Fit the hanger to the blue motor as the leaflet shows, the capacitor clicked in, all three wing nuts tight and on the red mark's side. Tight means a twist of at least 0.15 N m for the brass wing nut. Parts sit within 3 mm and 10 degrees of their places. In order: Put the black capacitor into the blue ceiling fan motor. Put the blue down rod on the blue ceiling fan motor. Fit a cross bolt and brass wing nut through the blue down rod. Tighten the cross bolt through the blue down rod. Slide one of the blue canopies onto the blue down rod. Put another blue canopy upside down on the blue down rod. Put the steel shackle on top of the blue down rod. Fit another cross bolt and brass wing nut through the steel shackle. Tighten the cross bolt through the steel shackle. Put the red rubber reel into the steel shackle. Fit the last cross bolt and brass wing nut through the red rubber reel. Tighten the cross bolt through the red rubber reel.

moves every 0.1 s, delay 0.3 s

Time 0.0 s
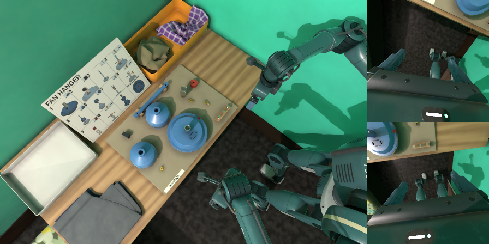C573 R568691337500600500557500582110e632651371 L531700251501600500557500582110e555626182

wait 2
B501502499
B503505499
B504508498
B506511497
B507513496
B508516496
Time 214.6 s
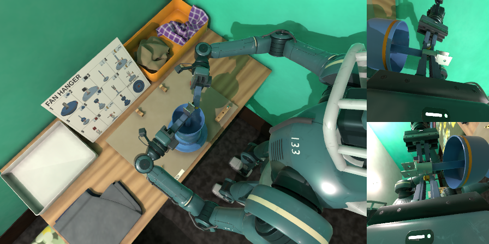C573 R509684322486510401488599511011e591676384 L500684312565499576500400499009e521707227

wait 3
R500499498500500501500
R500499497
R499499496
R498500497
R497500497
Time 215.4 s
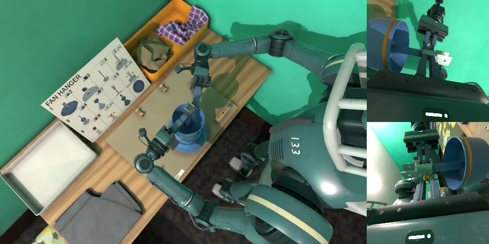C573 R508684321486510401488599512011e590676383 L500684312565499576500400499009e521707227

R497500497
hold
hold
hold
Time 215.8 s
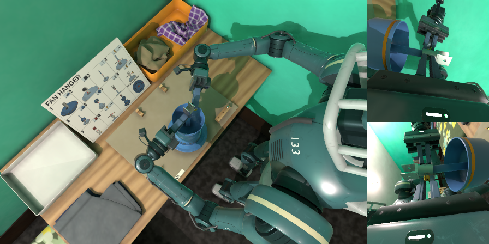C573 R507684320486510402487598512011e590676383 L500684312565499576500400499009e521707227

L501500501513500516500
L500500501527500532500
L500500501534500539500
L501500501535500540500
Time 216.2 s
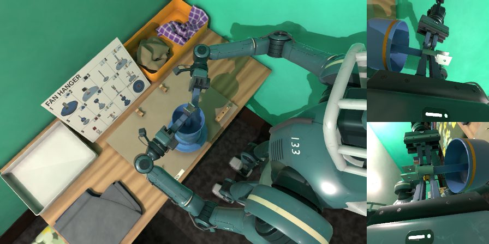C573 R507684319486510402487598512011e589676382 L500684312565500576502400498009e521707227

R500500499 L501500501535500540500
L501500501534500540500
L500500501534500539500
L501500501535500540500
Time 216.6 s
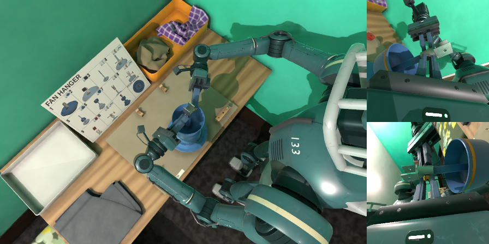C573 R507684319486510402487598512011e589676383 L500684312565500576553428455009e522708230

L501500500535500540500
L501500500535500540500
R499500498 L501500501535500540500e500500500
R499500499 L501500501534500539500
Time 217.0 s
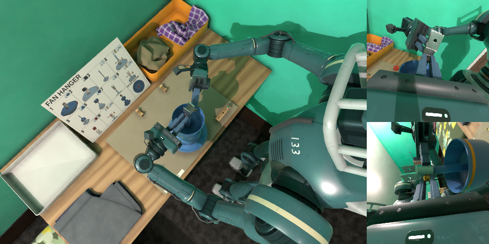C573 R507684319485510402487598512011e589676383 L500684312565500576575486436009e524709233

L501500501534500540500
L501499501535500540500
L501499501535500540500
L501500501533500538500
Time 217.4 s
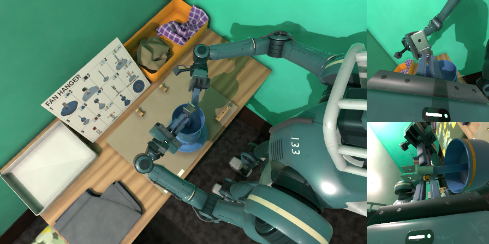C573 R507684319486510402487598512011e589676382 L500684312565499576558566451009e524709234

L501500501521500525500
hold
hold
hold
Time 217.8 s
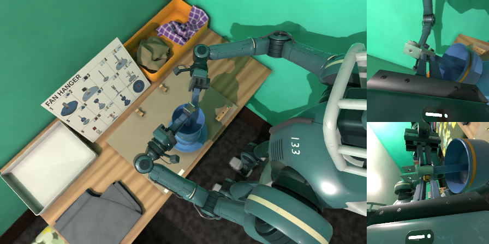C573 R507684319486510402487598512011e589676382 L500684312565500576510599492009e526709236

R500500500
R502500501
R502500502
R502500502
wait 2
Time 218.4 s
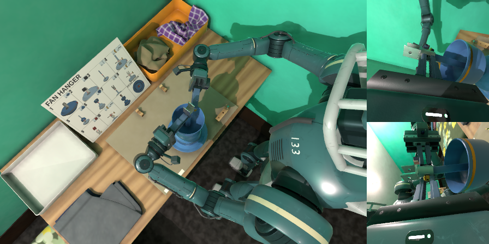C573 R507684319486510402487598512011e589676383 L500684312565500576507600494009e526709237

hold
L499500499501500500515
L499500499501500500509
hold
hold
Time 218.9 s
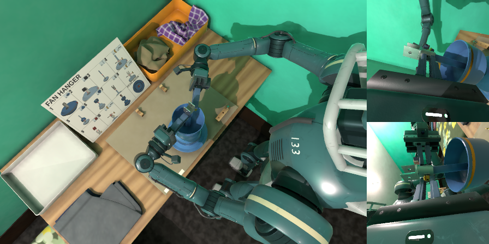C573 R507684320485510402487598512011e590676383 L501684313565500576507600494009e526709237

L500500500492500491500
R499500500 L500500500478500475500
R499500499 L500500500467500462500
R499500498 L500500500464500458500
